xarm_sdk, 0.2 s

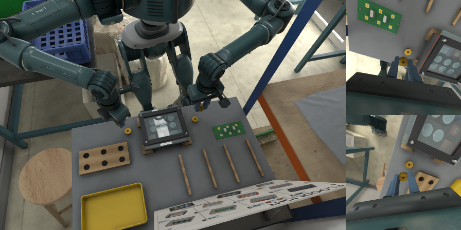R 362 -319 74, 0 0 -100, 93 37 0, 22. L 440 -31 85, 0 -1 -100, -10 -99 1, 23. Base. Camera 759 -321 738, -44 24 -86, 44 90 3
right.set_servo_cartesian([362.2, -318.8, 73.8, 179.8, -0.2, 111.9])
right.set_gripper_position(170)
left.set_servo_cartesian([440.2, -30.5, 84.8, 179.5, -0.1, -6.0])
left.set_gripper_position(179)
base.move(0.0, 0.0, 0.0)

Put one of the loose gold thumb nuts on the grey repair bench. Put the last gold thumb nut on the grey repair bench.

right.set_servo_cartesian([362.2, -326.6, 48.8, 179.8, -0.2, 86.9])
right.set_gripper_position(0)
left.set_servo_cartesian([433.6, -21.3, 56.8, 180.0, -0.3, -33.0])
left.set_gripper_position(0)
base.move(-0.2, -0.1, 0.0)
